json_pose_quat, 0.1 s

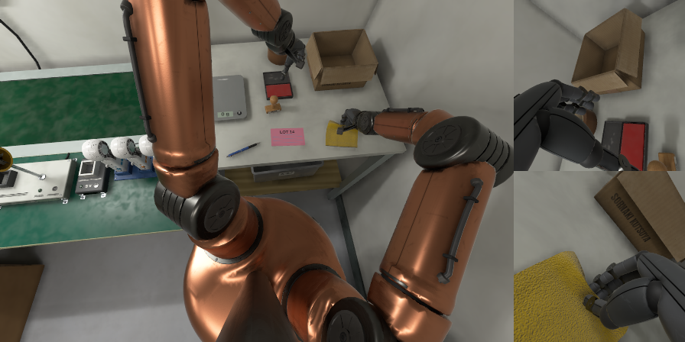R 593 70 811, 1 1 -100, 79 62 2, 2, tips 14 36 101, 17 51 104, 3 50 104, -11 48 103. L 512 295 1015, 0 0 -100, -100 0 0, 81, tips 13 10 103, 18 -89 104, 3 -89 105, -11 -90 102. Camera 23 36 1528, 28 23 -93, 63 -77 0
{"right": {"position": [0.593, 0.070, 0.811], "rotation": [0.003, 0.437, 0.899, 0.009], "gripper": 0.002, "thumb": [0.014, 0.036, 0.101], "index": [0.017, 0.051, 0.104], "middle": [0.003, 0.050, 0.104], "ring": [-0.011, 0.048, 0.103]}, "left": {"position": [0.512, 0.295, 1.015], "rotation": [0.000, 0.707, -0.707, 0.000], "gripper": 0.081, "thumb": [0.013, 0.010, 0.103], "index": [0.018, -0.089, 0.104], "middle": [0.003, -0.089, 0.105], "ring": [-0.011, -0.090, 0.102]}}

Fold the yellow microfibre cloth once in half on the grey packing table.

{"right": {"position": [0.591, 0.069, 0.806], "rotation": [0.001, 0.437, 0.900, 0.006], "gripper": 0.000, "thumb": [0.015, 0.050, 0.095], "index": [0.017, 0.038, 0.100], "middle": [0.003, 0.044, 0.103], "ring": [-0.011, 0.046, 0.102]}}
